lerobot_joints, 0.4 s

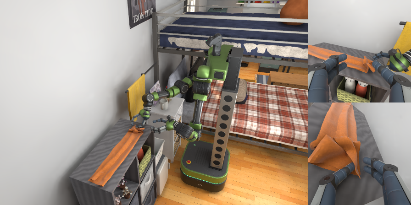R joints -57 68 31 30 -71 26, 512 546 965, 46 75 -48, 78 -8 62, 16, tips 0 -17 145, 12 16 147, -12 16 147. L joints 89 17 121 107 -111 56, 319 611 1065, 97 22 -13, 23 -97 3, 59, tips 0 39 146, 12 -38 147, -12 -38 147. Torso joints 468. Camera -140 1653 1985, 33 -77 -54, -93 -38 -3
{"right_j1.pos": -57.0, "right_j2.pos": 67.6, "right_j3.pos": 31.3, "right_j4.pos": 29.7, "right_j5.pos": -71.4, "right_j6.pos": 25.6, "right_grip.pos": 12, "right_thumb_x.pos": 0.0, "right_thumb_y.pos": -17.0, "right_thumb_z.pos": 145.4, "right_index_x.pos": 11.5, "right_index_y.pos": 15.7, "right_index_z.pos": 146.8, "right_middle_x.pos": -11.5, "right_middle_y.pos": 15.9, "right_middle_z.pos": 146.8, "left_j1.pos": 89.3, "left_j2.pos": 17.4, "left_j3.pos": 120.6, "left_j4.pos": 107.2, "left_j5.pos": -110.6, "left_j6.pos": 56.3, "left_grip.pos": 47, "left_thumb_x.pos": 0.0, "left_thumb_y.pos": 38.8, "left_thumb_z.pos": 145.7, "left_index_x.pos": 11.5, "left_index_y.pos": -37.5, "left_index_z.pos": 146.7, "left_middle_x.pos": -11.5, "left_middle_y.pos": -37.9, "left_middle_z.pos": 146.8, "t1.pos": 468.5}

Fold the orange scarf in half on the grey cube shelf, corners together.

{"right_j1.pos": -57.0, "right_j2.pos": 67.6, "right_j3.pos": 31.2, "right_j4.pos": 29.7, "right_j5.pos": -71.4, "right_j6.pos": 25.6, "right_grip.pos": 0, "right_thumb_x.pos": 0.0, "right_thumb_y.pos": -8.2, "right_thumb_z.pos": 145.4, "right_index_x.pos": 11.5, "right_index_y.pos": 6.1, "right_index_z.pos": 146.9, "right_middle_x.pos": -11.5, "right_middle_y.pos": 5.7, "right_middle_z.pos": 147.0, "left_j1.pos": 89.3, "left_j2.pos": 17.4, "left_j3.pos": 120.6, "left_j4.pos": 107.2, "left_j5.pos": -110.6, "left_j6.pos": 56.3, "left_grip.pos": 48, "left_thumb_x.pos": 0.0, "left_thumb_y.pos": 39.6, "left_thumb_z.pos": 145.6, "left_index_x.pos": 11.5, "left_index_y.pos": -37.7, "left_index_z.pos": 146.7, "left_middle_x.pos": -11.5, "left_middle_y.pos": -38.5, "left_middle_z.pos": 146.8, "t1.pos": 468.5}
